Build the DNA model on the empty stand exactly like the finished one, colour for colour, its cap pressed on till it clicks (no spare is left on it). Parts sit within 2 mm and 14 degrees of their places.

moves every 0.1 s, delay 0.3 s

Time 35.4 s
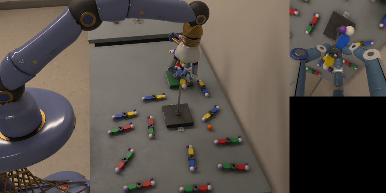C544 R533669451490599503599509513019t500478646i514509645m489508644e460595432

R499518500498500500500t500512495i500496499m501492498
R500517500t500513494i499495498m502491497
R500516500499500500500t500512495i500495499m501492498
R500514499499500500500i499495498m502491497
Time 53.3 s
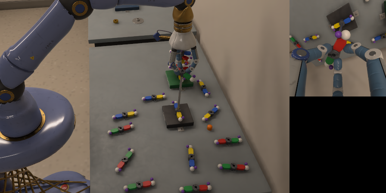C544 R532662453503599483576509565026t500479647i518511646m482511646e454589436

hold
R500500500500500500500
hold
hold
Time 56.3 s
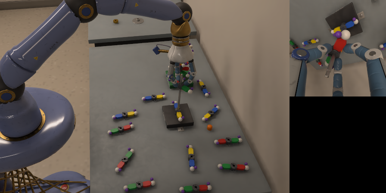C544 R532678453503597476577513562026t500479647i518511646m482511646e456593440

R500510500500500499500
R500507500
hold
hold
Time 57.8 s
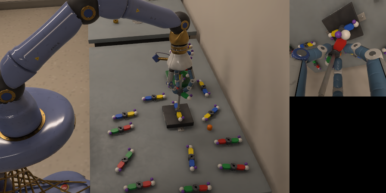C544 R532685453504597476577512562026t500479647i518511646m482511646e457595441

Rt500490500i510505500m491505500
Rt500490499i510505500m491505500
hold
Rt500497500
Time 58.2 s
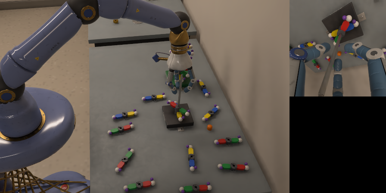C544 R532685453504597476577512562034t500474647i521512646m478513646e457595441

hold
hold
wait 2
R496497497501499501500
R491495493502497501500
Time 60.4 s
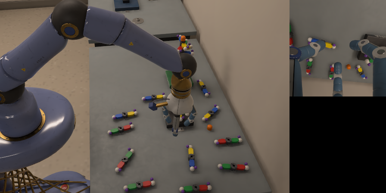C544 R528691409499600497520503598052t500465647i529517646m471517646e456587408

R513515459500491499500
R512513457500492499500
R512512460500493499500
R510513465499494499500
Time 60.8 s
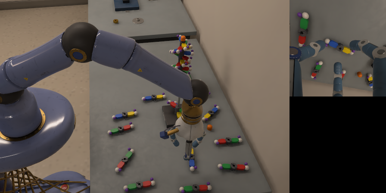C544 R535700391499600498505502600052t500465647i529517646m471517646e463597398

R509516472499495499500
R507520479499497500500
R504523488500498500500
R502523496
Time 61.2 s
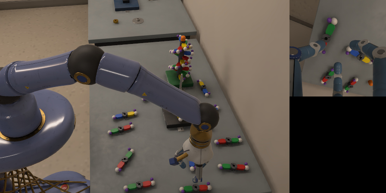C544 R540706375500600498495502600052t500465647i529517646m471517646e466606389

R501520500
R501517500
R501512500
R500508500
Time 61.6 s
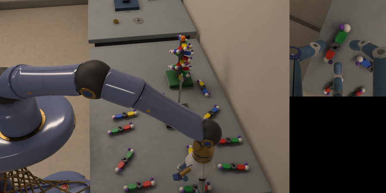C544 R542715371499600498492502600052t500465647i529517646m471517646e469615386

R499504500
hold
hold
hold
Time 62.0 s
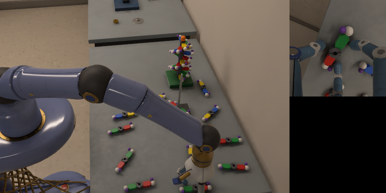C544 R542720371500600498492502600052t500465647i529517646m471517646e470619386

Rt500505500i496498500m504498500
hold
Rt500505500i496498500m504498500
Rt500505500i496498500m504498500
Rt500505500i496498500m504497500
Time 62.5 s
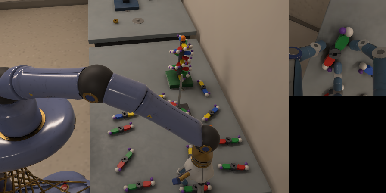C544 R542720371500600498492502600048t500468647i528516646m472516646e470619386

Rt500505500i496498500
Rt500505500i496498500m504497500
Rt500505500i496498500m504498500
Rt500505500i496498500m504498500
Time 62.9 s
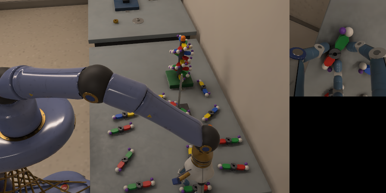C544 R542720371500600498492502600037t500474647i523513646m477514646e470619386

Rt500500499i496497500m499500500
Rt500503499i498498499m502498499
Rt500507497i494496497m507495497
Rt500511496i492494495m511493495
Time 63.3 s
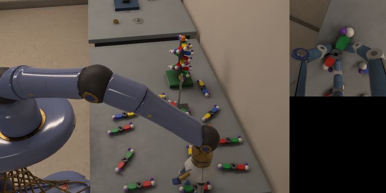C544 R542720370500600498492502600029t500478647i520512647m480512647e470619386

Ri492494496m510493495
Ri496495498m504495498
Ri499497500m502495499
Rt500507497m502494499
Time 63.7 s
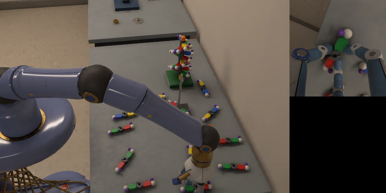C544 R542720371500600498492502600021t500481646i514510644m485511645e470619386

Rt500508497i500497500m502493498
hold
Ri499496499m503492498
Rt500509497
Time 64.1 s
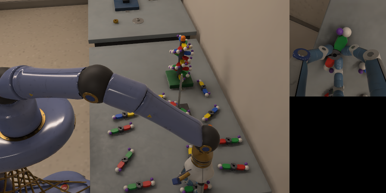C544 R542720371500600498492502600017t500482646i512508644m487510645e470619386

Rt500509496
Ri500496499m503492497
hold
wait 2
Rt500508497i502497500m501492498
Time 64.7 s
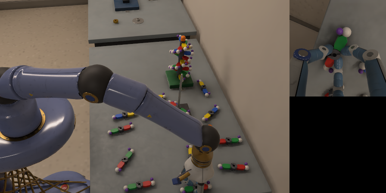C544 R542720371500600498492502600016t500482646i512508644m486509645e470619386

Rt500507497i503498501m500493499
Ri504498501m499494499
Rt500506497i504498501m499495499
hold
Ri504499501m499496500
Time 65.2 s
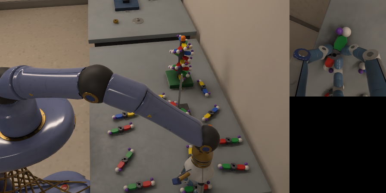C544 R542720371500600498492502600017t500482646i512508644m486509645e470619386

Rt500506498
Rm498496500
Rt500505498
Rm499497499
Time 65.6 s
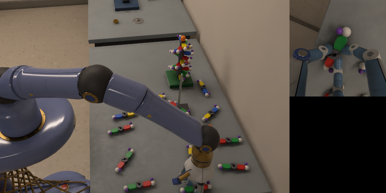C544 R542720371500600498492502600018t500481646i514508645m486509645e470619386

Rt500507496i500496499m501496498
R500498500t500508496i499496498m502495498
R500496501
R500494501t500507497i499496499
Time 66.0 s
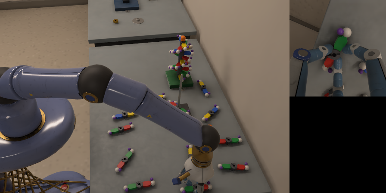C544 R542720371500600498492502600020t500481646i515509646m485509645e470619386

R500493501
R500492501
R500491501
R500492501
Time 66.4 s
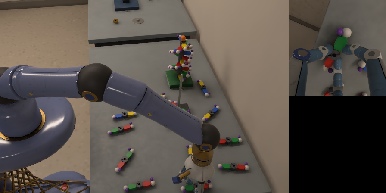C544 R542718371500600498492502600019t500482646i515509645m485509645e470618386

R500493501
hold
hold
hold
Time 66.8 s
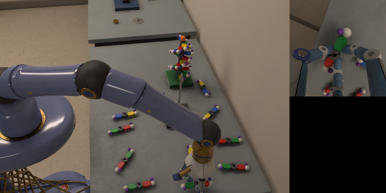C544 R542715371500600498492502600019t500482646i515509645m485509645e469616386

R499495500
R499489501500501500500
R499483502
R499479504500502500500
R499474508499502500500
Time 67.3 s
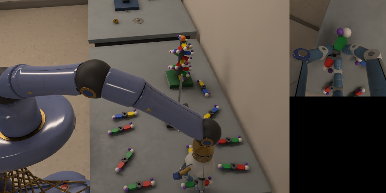C544 R542714371500600498492502600019t500482646i515509645m485509645e469615386

R499470513499503500500
R498467518500503500500
R498465521500503500500
R497466525500504501500
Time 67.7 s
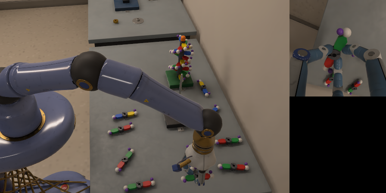C544 R541705373500600497495503600019t500482646i515509645m485509645e467609388

R497467528500504501500
R497470529500504500500
R497472531500504500500
R497474532500503500500
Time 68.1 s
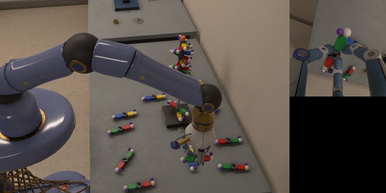C544 R540690382500600497500503600019t500482646i515509645m485509645e463599393

R496476533500503501500
R496476534500504501500
R497477535500504500500
R497478535500504500500
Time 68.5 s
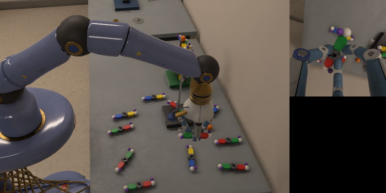C544 R539678395501600496505504600019t500482646i515509645m485509645e460592400

R496479536500503500500
R495480536500503500500
R495481536500504500500
R495483536500503500500
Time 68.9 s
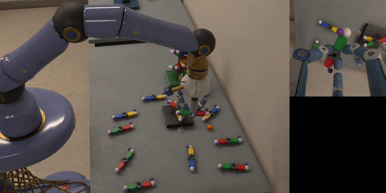C544 R537668410500600496511504599019t500482646i515509645m485509645e457588408

R497486537500503500500
R497489536500503500500
R496494534500502500500i500495499m501495499
R496497530500502500500
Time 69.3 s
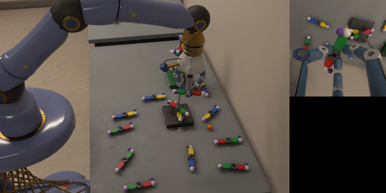C544 R535660426500600495516505599019t500482646i515509645m485509645e455585415

R497500526
R498502522501501500500
R498503520501501500500
R498504517
